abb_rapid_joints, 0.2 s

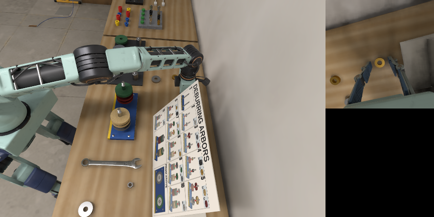R joints -17 70 37 46 -39 70 30, 634 343 22, 6 1 -100, 25 -97 0, 58. Torso joints 330. Base. Camera 600 -221 758, -6 56 -83, 97 23 9
MoveAbsJ [-16.6,70.3,37.3,45.8,-38.7,69.8,29.6], vmax, fine, tool0;
g_MoveTo 58.3;
Set_torso [330.5];
Set_base [0.0,0.0,0.0];

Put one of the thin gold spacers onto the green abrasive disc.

MoveAbsJ [-16.6,70.4,37.3,45.5,-38.6,69.9,29.4], vmax, fine, tool0;
g_MoveTo 22.3;
